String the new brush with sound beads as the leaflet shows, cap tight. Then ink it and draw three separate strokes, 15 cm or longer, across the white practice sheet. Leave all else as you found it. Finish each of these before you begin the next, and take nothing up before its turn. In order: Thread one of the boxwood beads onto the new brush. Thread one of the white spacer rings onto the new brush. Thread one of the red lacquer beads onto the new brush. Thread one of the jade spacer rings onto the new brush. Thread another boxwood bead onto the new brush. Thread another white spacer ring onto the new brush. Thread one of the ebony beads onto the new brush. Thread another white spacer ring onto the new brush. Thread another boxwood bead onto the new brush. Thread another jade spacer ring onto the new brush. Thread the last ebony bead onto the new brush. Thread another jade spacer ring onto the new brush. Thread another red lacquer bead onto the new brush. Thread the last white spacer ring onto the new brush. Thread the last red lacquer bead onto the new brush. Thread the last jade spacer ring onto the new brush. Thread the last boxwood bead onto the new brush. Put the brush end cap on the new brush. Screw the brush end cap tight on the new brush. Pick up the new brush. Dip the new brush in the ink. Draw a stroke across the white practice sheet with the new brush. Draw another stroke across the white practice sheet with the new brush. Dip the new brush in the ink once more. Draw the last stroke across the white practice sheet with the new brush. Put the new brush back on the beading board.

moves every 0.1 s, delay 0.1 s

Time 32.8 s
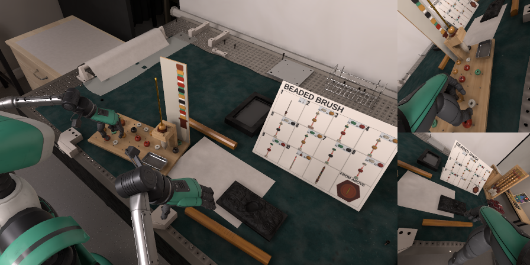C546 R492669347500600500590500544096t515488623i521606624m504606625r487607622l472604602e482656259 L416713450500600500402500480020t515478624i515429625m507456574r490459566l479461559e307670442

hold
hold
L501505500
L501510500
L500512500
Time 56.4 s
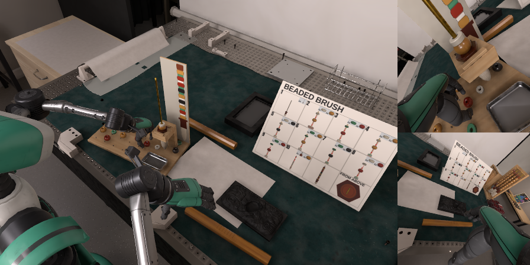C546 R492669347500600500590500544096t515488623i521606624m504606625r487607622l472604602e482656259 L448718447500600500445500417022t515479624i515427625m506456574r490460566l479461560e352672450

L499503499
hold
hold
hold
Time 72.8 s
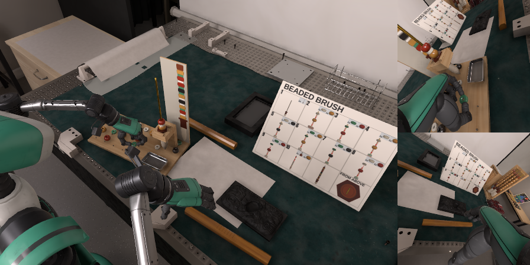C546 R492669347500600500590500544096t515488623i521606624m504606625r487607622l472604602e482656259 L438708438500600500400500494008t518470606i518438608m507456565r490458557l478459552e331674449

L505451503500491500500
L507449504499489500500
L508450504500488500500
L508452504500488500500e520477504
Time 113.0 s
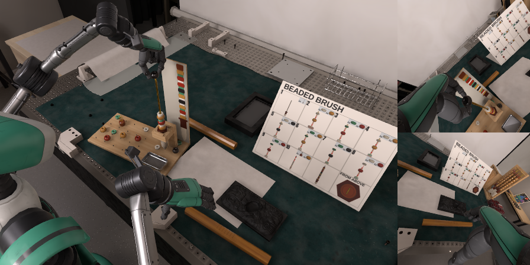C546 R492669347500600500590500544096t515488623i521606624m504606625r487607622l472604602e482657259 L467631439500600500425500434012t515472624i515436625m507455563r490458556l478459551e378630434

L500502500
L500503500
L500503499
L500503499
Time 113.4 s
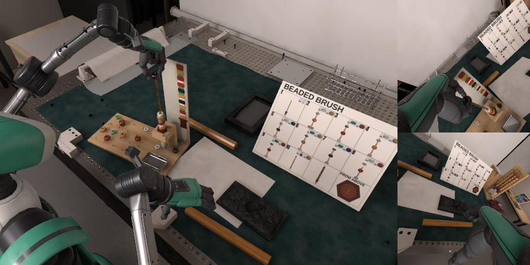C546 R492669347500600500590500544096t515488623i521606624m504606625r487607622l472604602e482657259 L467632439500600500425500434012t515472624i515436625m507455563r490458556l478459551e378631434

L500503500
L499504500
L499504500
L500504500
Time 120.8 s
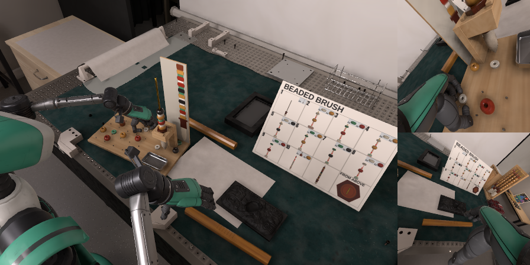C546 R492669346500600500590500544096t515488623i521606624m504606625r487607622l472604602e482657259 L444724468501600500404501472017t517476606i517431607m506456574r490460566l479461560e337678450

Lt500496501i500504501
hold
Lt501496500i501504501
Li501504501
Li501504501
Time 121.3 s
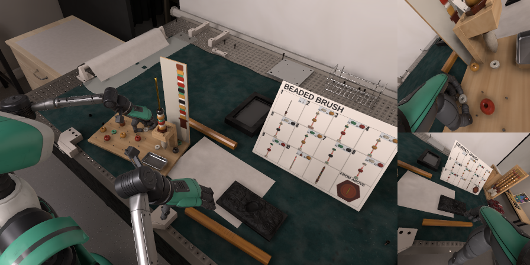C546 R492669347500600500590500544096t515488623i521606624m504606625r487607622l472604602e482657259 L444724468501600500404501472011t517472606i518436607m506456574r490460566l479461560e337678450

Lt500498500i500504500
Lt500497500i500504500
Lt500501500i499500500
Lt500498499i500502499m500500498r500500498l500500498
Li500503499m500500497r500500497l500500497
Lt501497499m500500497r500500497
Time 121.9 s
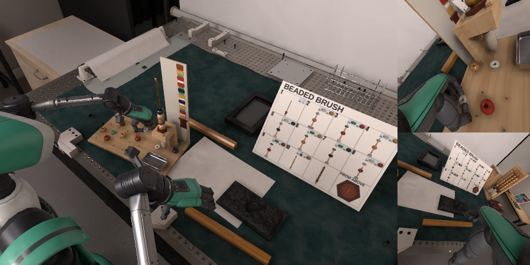C546 R492669347500600500590500544096t515488623i521606624m504606625r487607622l472604602e482657259 L444724468501600500404501472009t517470606i518437607m506456573r490460565l479461559e337678450

Li501504500m500500497r500500497l501500497
Lm500500497r500500497
L498500500
L498498500t499498499i500504499m500500497r500500497l500500498
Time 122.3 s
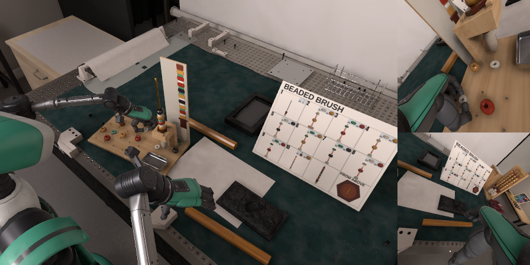C546 R492669347500600500590500544096t515488623i521606624m504606625r487607622l472604602e482657259 L444724468501600500404501472008t518469606i518437607m506456569r490460561l479461555e337678450

L499495500
L501492500t499499499m500500497r500499498l500499498
L501491499t499500500i500503499
L500492499m500499500r500498500l500499500
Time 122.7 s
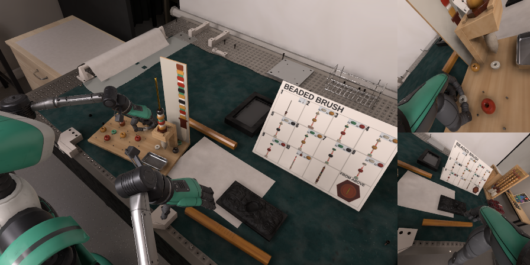C546 R492669347500600500590500544096t515488623i521606624m504606625r487607622l472604602e482657259 L444722468500600500404500472008t518469606i518437608m506456566r490460559l479460553e337677450

L500495500m500500502r500499501
Lt500499499l500500501
hold
hold
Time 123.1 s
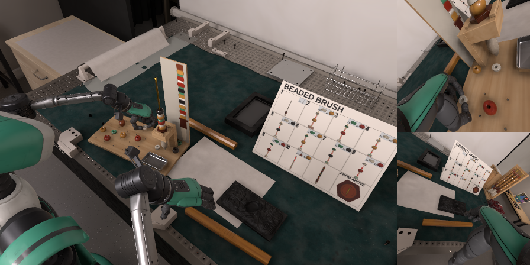C546 R492669347500600500590500544096t515488623i521606624m504606625r487607622l472604602e482657259 L444720468500600500404500472008t517470606i518438608m506456567r490459559l479460554e337676450

L499495500
L499490500
L499485500
L500480498
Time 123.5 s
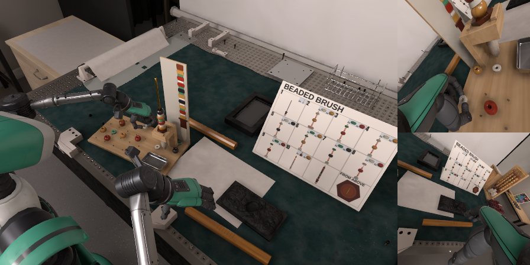C546 R492669347500600500590500544096t515488623i521606624m504606625r487607622l472604602e482657259 L444718468500600500404500472008t517470606i518438608m506456567r490459560l479460554e337675450

L501472497500499500500
L501465494500498500500e503486502
L501458491500496500500e504482503
L501452488500494500500
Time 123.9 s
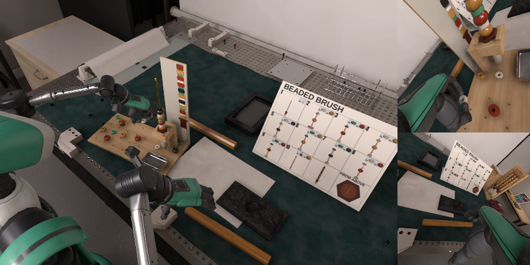C546 R492669347500600500590500544096t515488623i521606624m504606625r487607622l472604602e482656259 L444706466500600500405500470008t517470606i518438608m506456567r490459560l479460554e338670451

L502450487500493501500
L503449488500492501500
L504451487500492500500
L504452486500493500500i501503498
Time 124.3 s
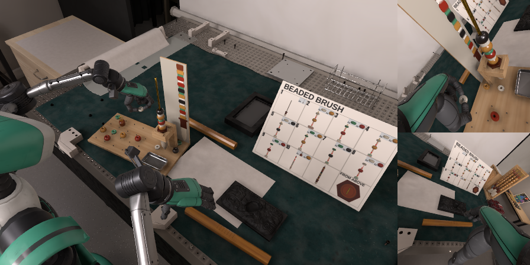C546 R492669347500600500590500544096t515488623i521606624m504606625r487607622l472604602e482657259 L445685461500600500408500460008t517470606i518438608m506456567r490459560l479460554e343663452

L504450485500493500500t500498499i501504498e517475499
L505448485500493500500i501504499e519472497
L505449484500493500500e521472496
L505452483500492500500r500500501e521473494
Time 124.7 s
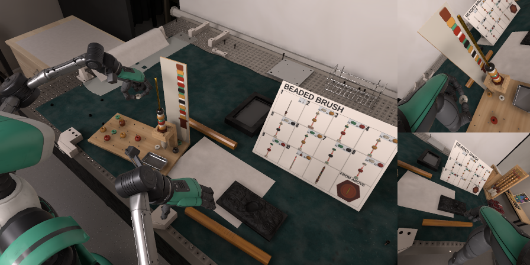C546 R492669347501600500590500544096t515488623i521606624m504606625r487607622l472604602e482656259 L447661454501600500413501450008t517470606i518438608m506456567r490459560l479460554e350652451

L503455484500492501500l500500501
L503451485500493500500
L503453485500493500500
L507453484500493500500
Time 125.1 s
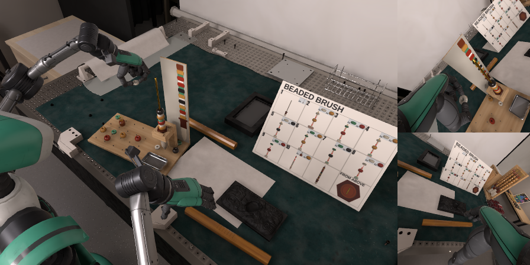C546 R492669347500600500590500544096t515488623i521606624m504606625r487607622l472604602e482656259 L448642448500600500420500441008t517470607i518438608m506456567r490459561l478460555e359641447

L519466485500493500500
L530482487500494500500
L533496490
L530502492e523492486
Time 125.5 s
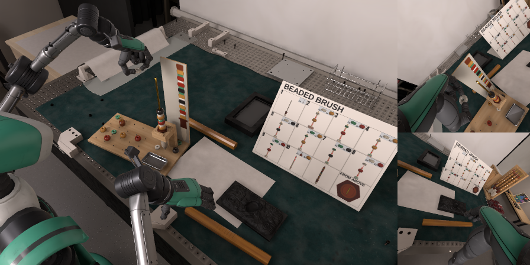C546 R492669347500600500590500544096t515488623i521606624m504606625r487607622l472604602e482656259 L457633443500600499424500435008t517470607i518438608m506456567r490459561l478460555e371633440

L524504494e516494489
L518504496e513498492
L510501497
L505502498
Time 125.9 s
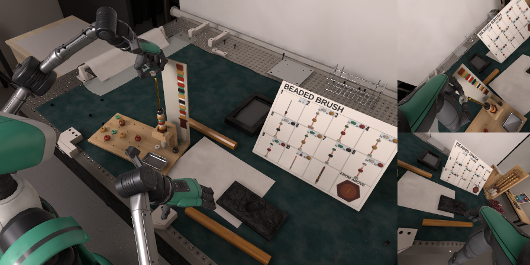C546 R492669347500600500590500544096t515488623i521606624m504606625r487607622l472604602e483657259 L467635440500600500424500434008t517470607i518438608m506456567r490459561l478460555e377632436

hold
L500500500500499500500
hold
hold
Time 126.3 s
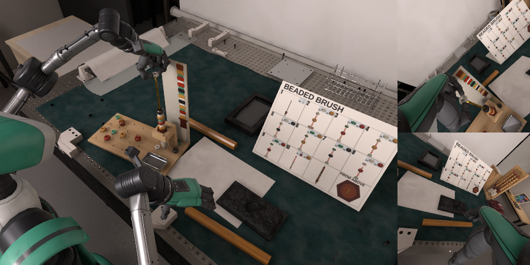C546 R492669347500600500590500544096t515488623i521606624m504606625r487607622l472604602e482657259 L467635440500600500425500434008t517470607i518438608m506456567r490459561l478460555e377632436

L499501498
L499503498
L499504499
L500503500
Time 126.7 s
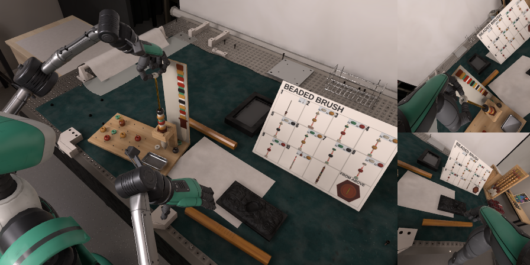C546 R492669347500600500590500544096t515488623i521606624m504606625r487607622l472604602e482657259 L467636439500600500425500434008t517470607i518438608m506456567r490459561l478460555e377632436

L500503500
L500503500
L500503500
L500503500
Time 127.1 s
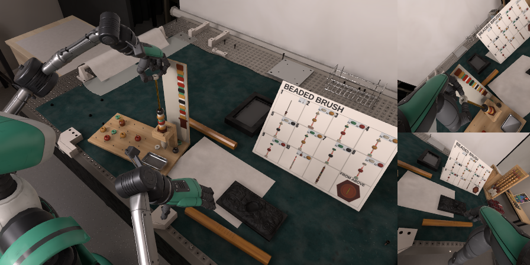C546 R492669347500600500590500544096t515488623i521606624m504606625r487607622l472604602e482657259 L467637439500600500425500434008t517470607i518438608m506456567r490459561l478460555e377633437

L500503499
L499504499
L499504499
L500504500
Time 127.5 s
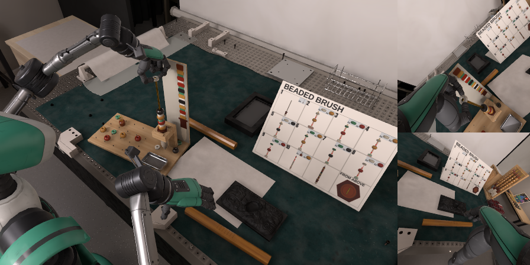C546 R492669347500600500590500544096t515488623i521606624m504606625r487607622l472604602e482657259 L467639439500600500425500434008t517470607i518438608m506456567r490459561l478460555e376634437

hold
hold
hold
Lt499499499m500500501
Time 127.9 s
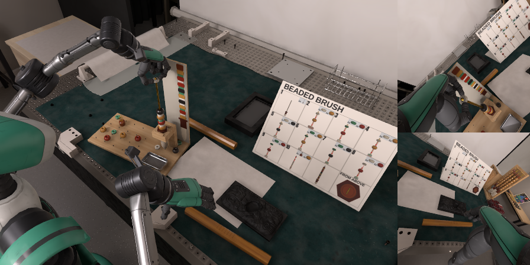C546 R492669347500600500590500544096t515488623i521606624m504606625r487607622l472604602e482657259 L467639439500600500425500434008t517470607i518438608m506456567r490459561l478460555e376634437

Lt500502503i499499504
Lt501512513i497485515m500500502r500500501
Lt499528518i496467517m500500504r500500502l501500501
Lt499535512i498462508m500500505r499500503l500500502
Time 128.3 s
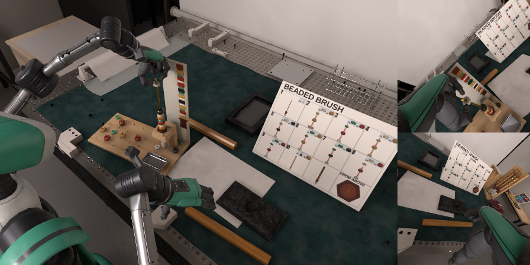C546 R492669347500600500590500544096t515488623i521606624m504606625r487607622l472604602e482657259 L467639439500600500425500434030t518483620i515420624m506456570r490459561l479460555e376634437

Lt500527504m500500504r499500503l500500503
Lt498516499i501489498r500500502
Lm500500501r500500502l500500502
hold
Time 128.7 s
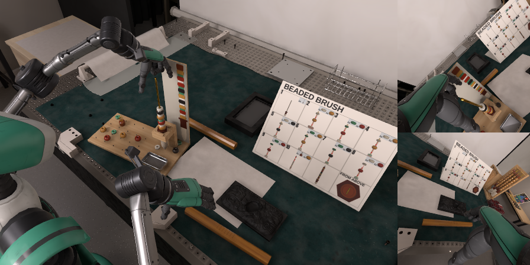C546 R492669347500600500590500544096t515488623i521606624m504606625r487607622l472604602e482657259 L467639439500600500425500434070t516511623i515394624m506456574r490459565l478460558e376634437

Lr500501501l500501501
hold
hold
Ll501500500
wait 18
L495498503t500489502i500510502
L489497507t500483502i500515502
L481497513t500484501i500515501
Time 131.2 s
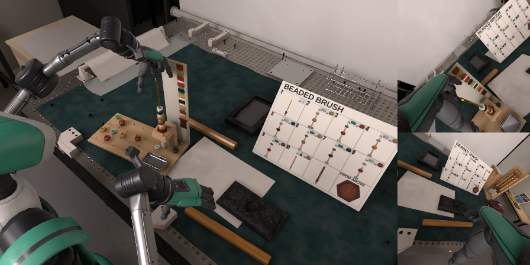C546 R492669347500600500590500544096t515488623i521606624m504606625r487607622l472604602e482657259 L465639441500600500425500434057t515503624i515404626m506456574r490460566l479461559e375635438

L474499518t500488500i500511500
L470509523498496497500t500489500i500511500
L470521526495493493500t500486500i500511500e461522521
L476536525493490490500t500488500i500511500e459529520
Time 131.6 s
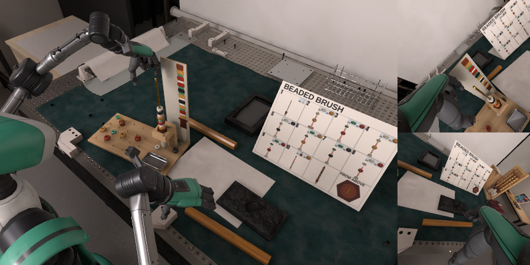C546 R492669347500600500590500544096t515488623i521606624m504606625r487607622l472604602e482657259 L456641448503600498427501431037t515489625i515417626m506456574r490460566l479461559e363640446

L483546523492489489500t500499500i500501500e461534516
L487551521492488489500t500496499i500506499m500500498r500500498l500500499e463536512
L487552520492488489500t500499500i500504500m500500501r500500501l500500501e464535508
L488550517492488489500t500497500m500500501r500500501l500500501e465532504
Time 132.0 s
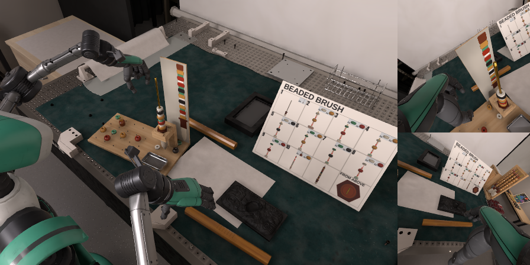C546 R492669347500600500590500544096t515488623i521606624m504606625r487607622l472604602e482656259 L449663458522597488441504419023t515480624i515427625m506457573r490460565l479461559e347655451

L489548515492488489500t500498500i500503500m500500501r500500501l500500501e466528501
L492551511492488489500t501492499i501508499m500500497r500500497l500500497e471527499
L498552507492489489500t500499500i500501500m499500500r501500500l500500499e477526497
L507551501494491491500i500498500m500500501r500500501l500500501e488523497
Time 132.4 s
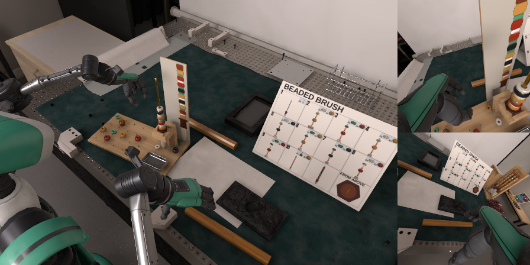C546 R492669347500600500590500544096t515488623i521606624m504606625r487607622l472604602e482657259 L446681463537591483455502411016t515475624i516432625m506457573r490460564l479461558e334666451

L514549496495492493500i499496500e500521498
L518548492l500500501e509520499
L519543491e512518498
L517537492e513515498
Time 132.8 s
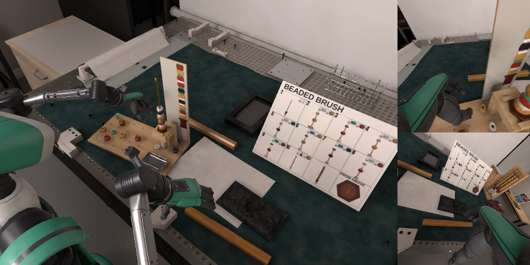C546 R492669347500600500590500544096t515488623i521606624m504606625r487607622l472604602e482657259 L453703460546587481463500407021t515478624i515428625m506457574r490460566l478461560e337675450

L514530494
L510521495
L507513497
L503505499
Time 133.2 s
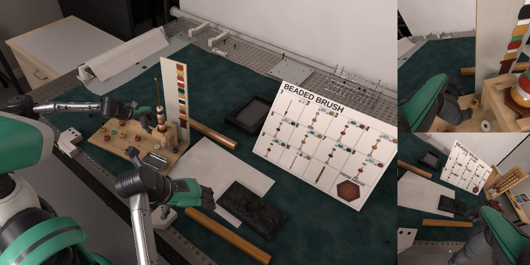C546 R492669347500600500590500544096t515488623i521606624m504606625r487607622l472604602e482656259 L458712458546587481463500407021t515478624i515428625m506457574r490460566l478461560e341679449

L501502499500500499500
hold
hold
L504503498
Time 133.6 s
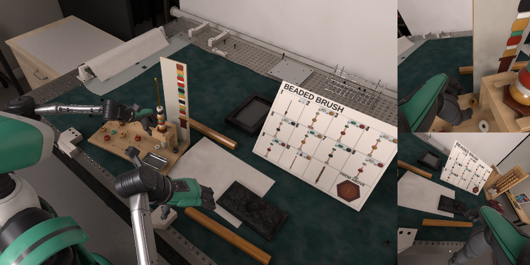C546 R492669347500600500590500544096t515488623i521606624m504606625r487607622l472604602e482656259 L458714458547586481463500407021t515478624i515428625m506457574r490460566l478461560e341679449

L508508496
L509510496
L507509497
L505507497
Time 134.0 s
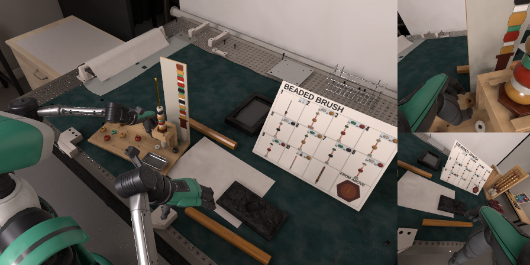C546 R492669347500600500590500544096t515488623i521606624m504606625r487607622l472604602e482656259 L461717457547586481463500407021t515478624i515428625m506457574r490460566l478461560e344681449

L503506498
L502504499
L502502499
hold
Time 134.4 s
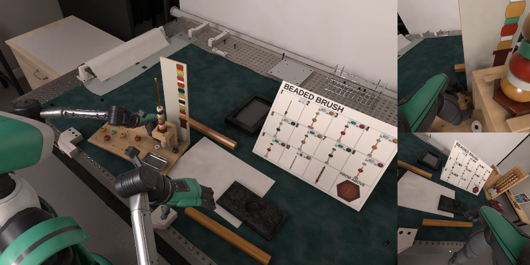C546 R492669347500600500590500544096t515488623i521606624m504606625r487607622l472604602e482656259 L463719456547586481463500407021t515478624i515428625m506457574r490460566l478461560e345682449

hold
hold
L499501500
L498502501
hold
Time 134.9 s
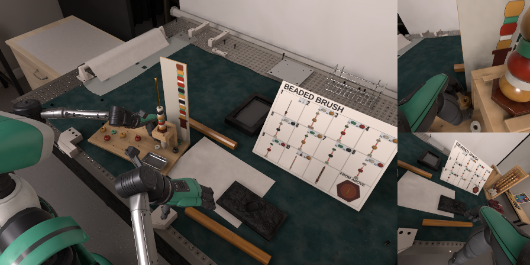C546 R492669347500600500590500544096t515488623i521606624m504606625r487607622l472604602e482656259 L463719456547586481463500407020t515478624i515428625m506457574r490460566l478461560e345682448

L499501500
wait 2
Lt499495500i500504500
hold
Li500504500
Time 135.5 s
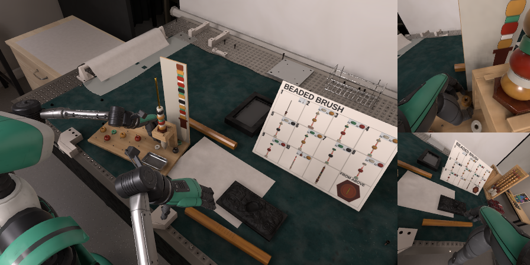C546 R492669347500600500590500544096t515488623i521606624m504606625r487607622l472604602e482656259 L462719456547586481463500407018t516476624i515429625m506457574r490460566l478461560e345682448

Lt499495500i500504500
Li500504500
Lt499495500i500505500
Lt499499500i500501500
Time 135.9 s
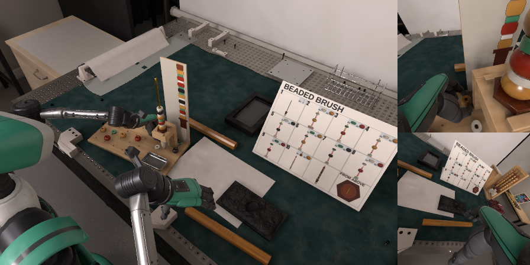C546 R492669347500600500590500544096t515488623i521606624m504606625r487607622l472604602e482656259 L462719456547586481463500407012t517472625i515433626m506457574r490460566l478461560e345682449

Lt499495499i501505499m500500499r500500499l501500499
Lt499491497i501509497m500500497r500500497l501500497
Lt499488496i501511497
Lm500500497r500500497l501500497
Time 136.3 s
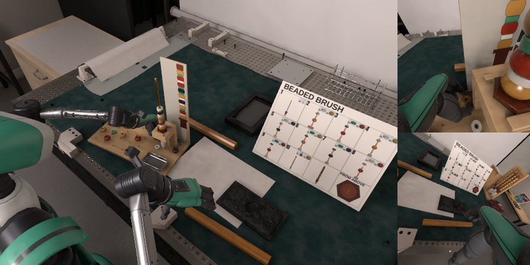C546 R492669347500600500590500544096t515488623i521606624m504606625r487607622l472604602e482656259 L462719456547586481463500407011t516471624i515435625m507456572r490460564l479461557e345682448

L499499501t499488497m500500497r500500497l501500497
L496495502t500488497m500500497
L493490504t500490498i501509498m500500497r500500497l500500498
L489485506t501494499i501506499m500500497l500500498
